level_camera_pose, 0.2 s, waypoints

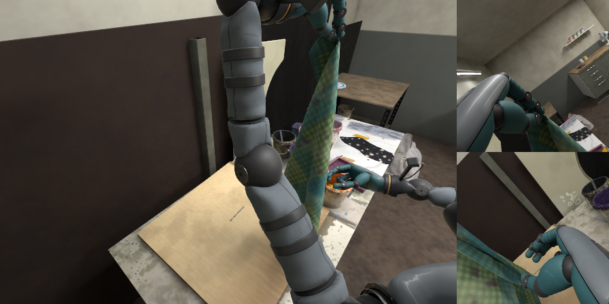R 325 502 529, -96 21 -16, -17 0 99, 25, tips 15 27 124, 24 67 126, 6 67 125, -10 40 66, -21 39 60. L 199 66 474, 59 71 38, -60 70 -38, 0, tips 15 -40 125, 25 -47 125, 8 -50 126, -10 -43 56, -22 -42 51. Camera 803, -2 58 81, 100 3 0
R581625382404521484483500599025t500500500i500500500m500500500r500500500l500500500 L550516369559571538440570462000t500500500i500500500m500500500r500500500l500500500

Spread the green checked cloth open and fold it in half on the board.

R580626381403521485485500599030t500497500i500503500m500503500l501500500 Lt502479492i497507497m497510495l501500500
